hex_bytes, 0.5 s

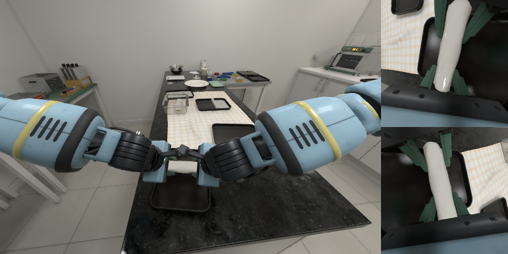R 19 370 282, -30 80 51, 8 -51 85, 39. L -66 372 290, 29 83 48, -8 52 -85, 39. Base. Head 0 35. Camera 409, 0 57 82, 100 0 0

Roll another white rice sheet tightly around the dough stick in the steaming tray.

8017F67EB648803759B617FF80D7F19DD80C867B67800800800800800
